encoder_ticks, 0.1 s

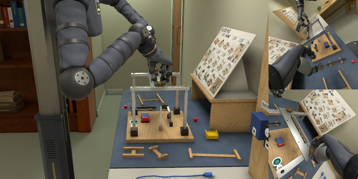R joints 2 36 -34 138 20 -79 22, 362 -118 1073, 0 0 -100, 87 50 0, 15, tips 15 32 124, 24 62 125, 6 63 125, -10 42 56, -22 41 51. L joints 81 77 -122 112 131 -31 -88, 358 261 1042, 2 -14 -99, -14 98 -14, 33, tips 15 -23 124, 23 -70 125, 6 -71 125, -10 -40 66, -22 -39 59. Torso joints 933. Base. Camera 251 -1112 1362, 1 95 -30, 100 -2 -2
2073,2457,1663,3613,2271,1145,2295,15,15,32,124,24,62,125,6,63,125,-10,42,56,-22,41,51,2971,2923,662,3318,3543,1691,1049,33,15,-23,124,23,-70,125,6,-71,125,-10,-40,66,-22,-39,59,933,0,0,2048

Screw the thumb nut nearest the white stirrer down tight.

2062,2433,1661,3618,2218,1117,2337,0,19,62,111,21,47,120,5,47,118,-11,42,56,-21,42,51,2971,2923,662,3318,3542,1691,1050,33,15,-23,124,23,-70,125,6,-71,125,-10,-40,66,-21,-39,59,934,0,0,2048
